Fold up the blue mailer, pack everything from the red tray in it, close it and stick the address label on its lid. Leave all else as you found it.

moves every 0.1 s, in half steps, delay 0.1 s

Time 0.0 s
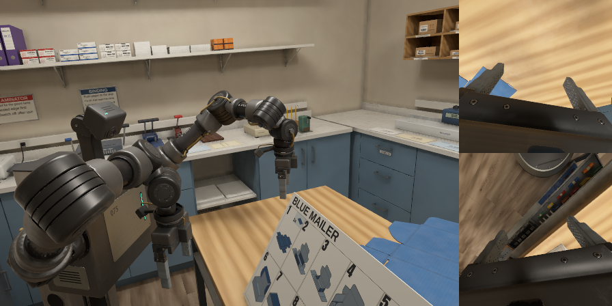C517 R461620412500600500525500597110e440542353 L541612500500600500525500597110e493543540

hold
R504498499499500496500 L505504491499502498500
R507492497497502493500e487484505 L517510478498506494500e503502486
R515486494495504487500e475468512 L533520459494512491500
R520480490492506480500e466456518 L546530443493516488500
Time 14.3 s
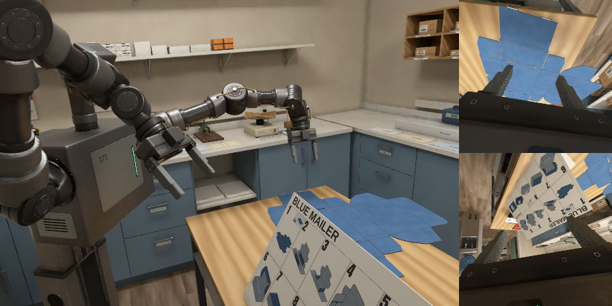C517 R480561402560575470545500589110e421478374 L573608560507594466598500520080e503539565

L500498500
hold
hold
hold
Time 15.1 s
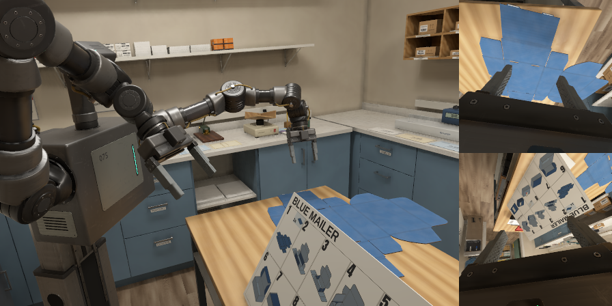C517 R480561402557576470549497587110e421478374 L571607556507594466599498514083e502536568

R499512498526530507500 L454486428498540486500
R500514500526530507500 L452486424498540486497
R502514499526530507500 L453486426498540486500
R502514499526532507500 L454488428498538486496
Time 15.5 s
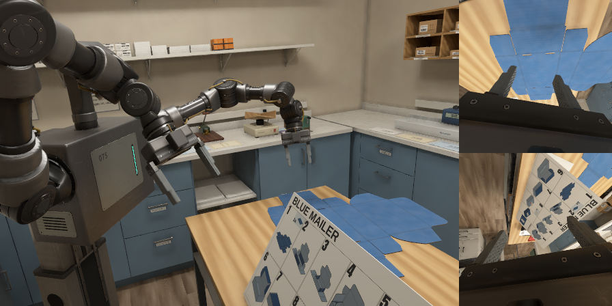C517 R480564402548584474566485574110e423480370 L562605543507593464599488488068e496533578

R502512499527532508500e506512478 L454488430498540486500
R501512502526530507500 L455486432498540486497
R500512500526530507500 L453486433498540486500
R501514502526530507500 L454488430498540486496
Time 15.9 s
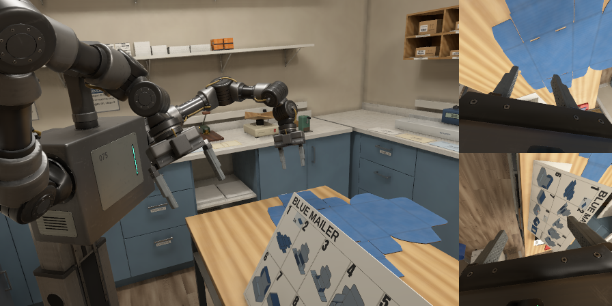C517 R481566402539590480580477555110e425483366 L553603529506592462590478462061e492531582

R503514501527530508500 L456488427498540486500
R504512500526530507500 L455488426499540487496
R504512500526530507500 L457488425499538487500
R503510501526530507500 L457488425498540486497
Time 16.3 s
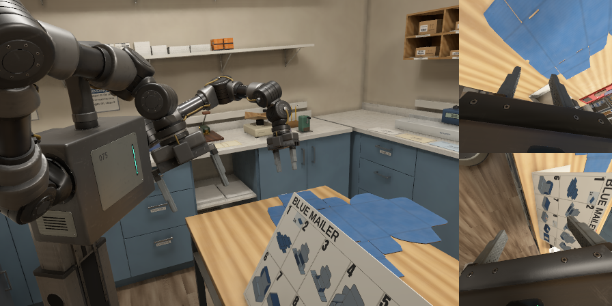C517 R481569403531594490591474533110e427487360 L545601515505592460574470440053e492530582

R501512502526530507500 L456488429498538486500e507482480
R503510503526532507500 L456486429498540486496
R504512505526530507500 L456484427498540486500
R503510503527530508500 L455486426499540487497
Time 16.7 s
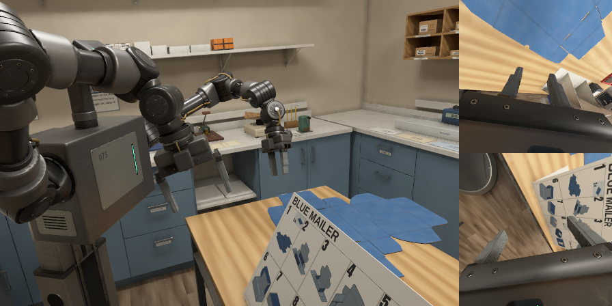C517 R482571403526597501596474508110e428492354 L536598501503591459553463423046e493527578

R503510503527530508500 L454486428499538487500
R503510503526530507500e494528468 L454486428498538486496
R503510503526530507500 L454486428498540486500
R502508506526530507500 L452486429498540486496e511476452
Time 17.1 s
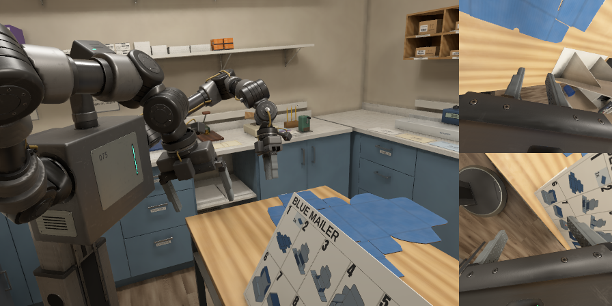C517 R483574404522597513597480484110e428498347 L528595486501591458527459413039e496524571

R504508505526532507500 L452488429498540486500
R505510502526530507500 L454490428498538486497
R505510502526530507500 L454490428498540486500
R505510502526530507500 L456488429501538487500
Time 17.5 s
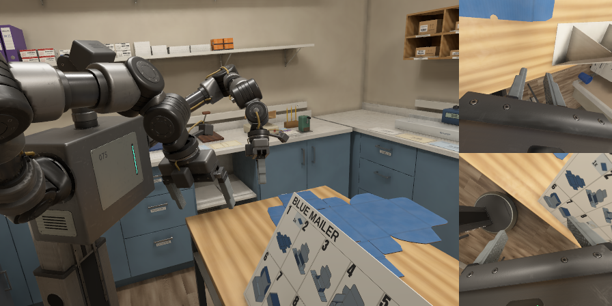C517 R484575405521594526592490462110e427504340 L519593473499591458499457409032e498520562

R505508502522526506500 L462490442500532489500
R504506500517518504500 L471490456499524492500
R503502501510510503500 L485494478
L494498491499506498503
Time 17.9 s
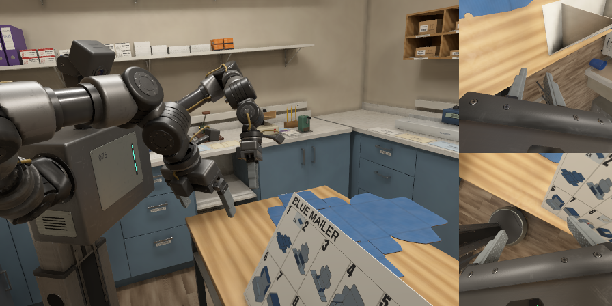C517 R485577404523591535585499447110e426510334 L512591462497591458478459412032e500517552

hold
L501500502500500500496
hold
hold
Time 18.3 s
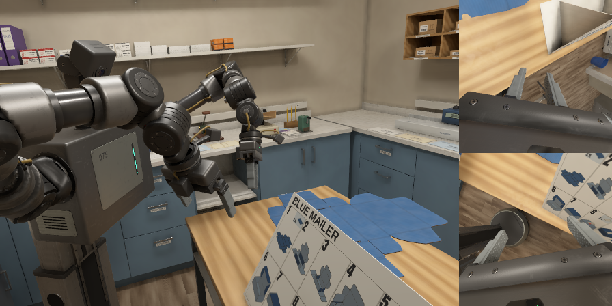C517 R485577405523591536584500446110e426511334 L512591462497591458477459412035e500517551

L498500501500500500506
hold
hold
hold
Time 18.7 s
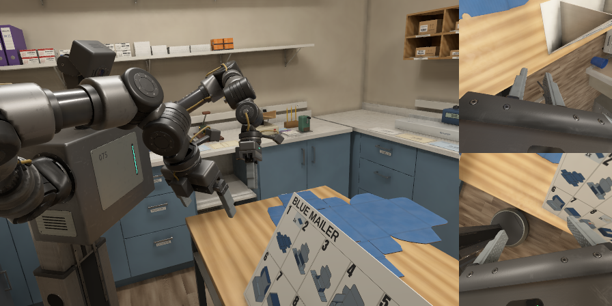C517 R485577405523591536584500446110e426511334 L512591462497591458477459412030e500517551

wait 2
B500500503
B500500509
B500500517
B500500524
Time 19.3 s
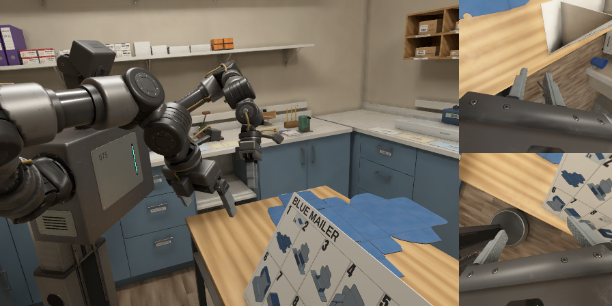C517 R485577406522591536585500447110e427511334 L512591463497591458478459412030e499517552

B500500530
B500500536
R501500502 L501498502 B500500542
B500500549
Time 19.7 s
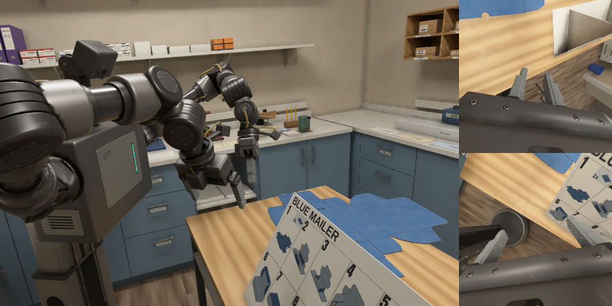C517 R491577415519591538589500455110e439511338 L512591474501591458485459410030e492517562

B500500554
L499500503 B500500559
R499500503 L499500503 B500500564
B500500567
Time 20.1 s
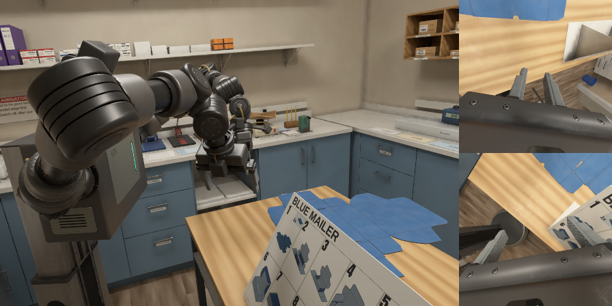C517 R499577432513591540595500469110e459511349 L510591494507591459500459409030e476517578

B500500573
B500500575
B500500579
R499498503 B500500581
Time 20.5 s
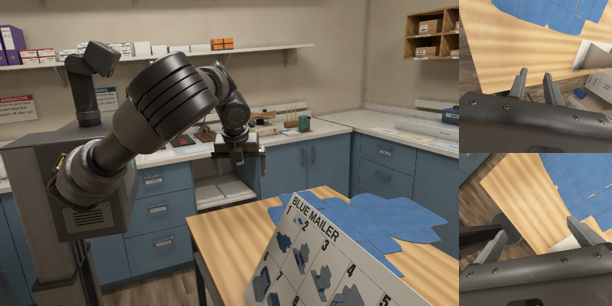C517 R504577457504591542600500490110e484511367 L503591520516591461519459411030e452517595

L498500501 B500500583
B500500584
B500500587
B500500587
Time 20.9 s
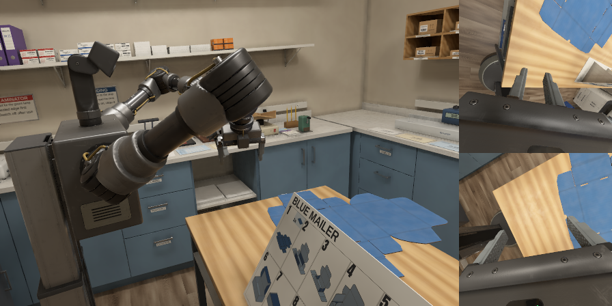C517 R504577487494591542599500515110e506511395 L487591547525591466540459418030e420517608

B500500586
B500500586
B500500584
B500500583
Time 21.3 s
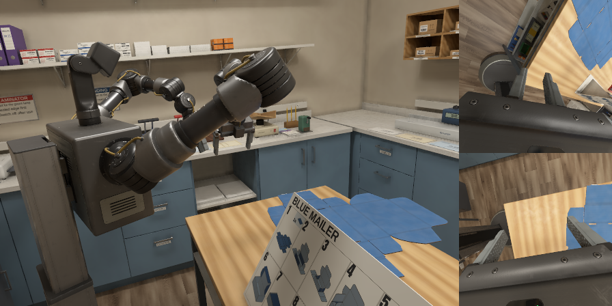C517 R496577517483591539592500539110e522511428 L465591571533591473560459431030e384517612

B500500579
B500500577
B500500574
B500500570
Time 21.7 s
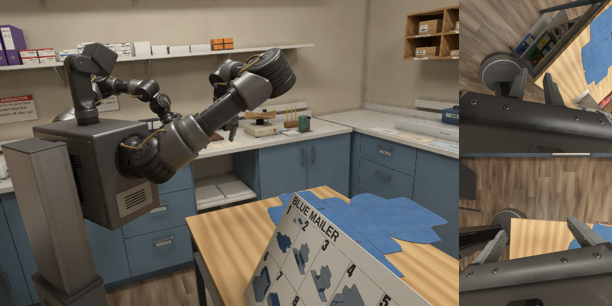C517 R482577542475591534580500560110e528511462 L439591587538591482574458447030e351517608

B500500566
B500500561
R501500497 B500500557
B500500551
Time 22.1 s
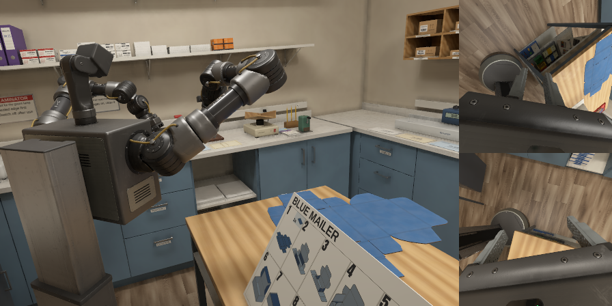C517 R466577560468591528566500575110e527511491 L415591596541591490583458463030e324517598

B500500545
R502500499 L502500499 B500500539
B500500532
B500500526
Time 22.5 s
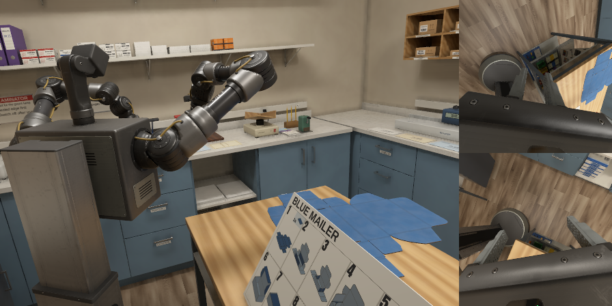C517 R453577571465591523555500583110e524511510 L397591599542591496587458475030e307517589

B500500519
L502498499 B500500513
R503500497 L504498499e503494497
B500500502
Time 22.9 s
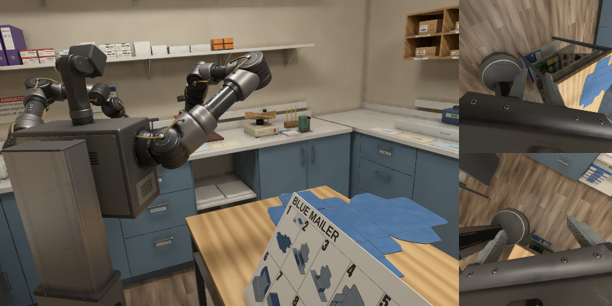C517 R447577575464591521550500586110e521511519 L390591599542591498589458481030e301517584

B500500501
B500500503
B500500505
B500500507
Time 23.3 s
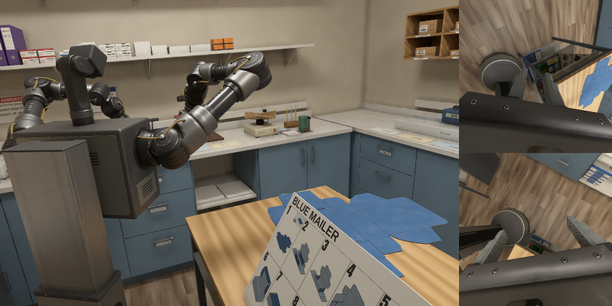C517 R447577575463591521550500587110e521511519 L390591599542591499589459481030e300516583

B500500508
B500500509
B500500510
B500500512
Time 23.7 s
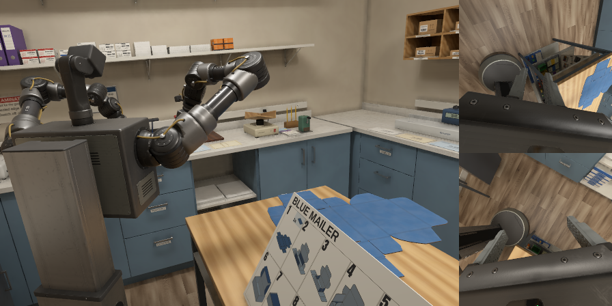C517 R445577576463591520548500588110e520511522 L386591599542591500589459483030e298516581

B500500513
B500500514
B500500515
B500500517
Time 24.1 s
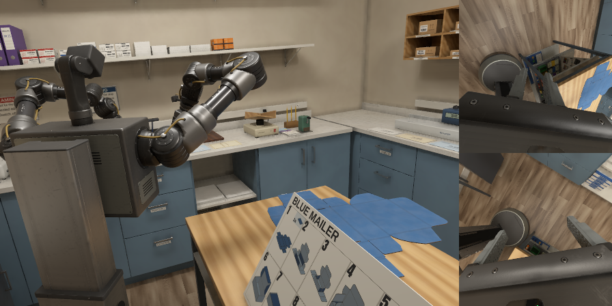C517 R441577578462591519544500590110e518511527 L382591599542591501590459486030e294516578

B500500517
B500500517
B500500517
B500500518
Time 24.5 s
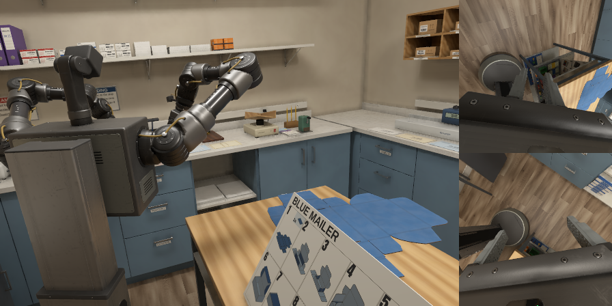C517 R435577581461591517540500592110e515511534 L375591599542591503591459491030e289516573

B500500518
B500500518
B500500518
B500500517
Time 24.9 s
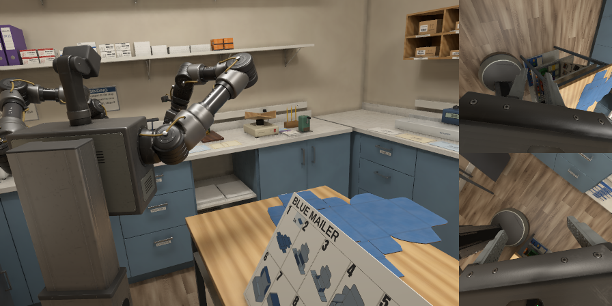C517 R429577584460591515535500594110e511511541 L368591598542591505591459496030e283516568

B500500517
B500500517
B500500516
B500500515
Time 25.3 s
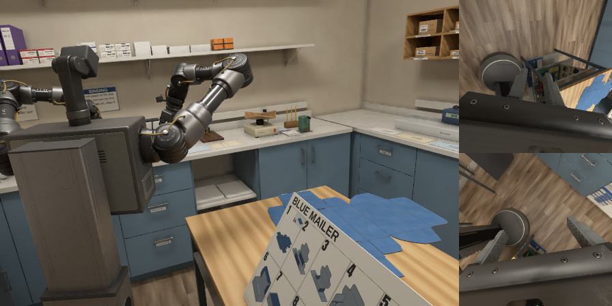C517 R424577586460591513530500595110e508511547 L362591597541591508591459501030e278516562

B500500514
B500500514
B500500512
B500500511
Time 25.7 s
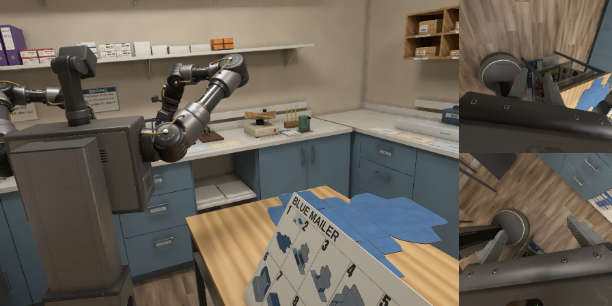C517 R419577587459591511526500597110e504511552 L357591596541591509591459504030e275516558

B500500510
B500500509
B500500507
B500500505
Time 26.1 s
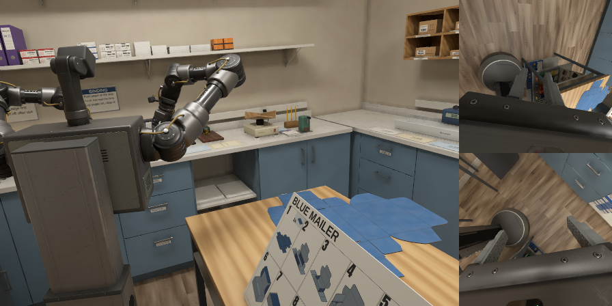C517 R415577588459591510523500597110e502511556 L353591595541591511591459507030e272516554

B500500503
B500500502
hold
hold
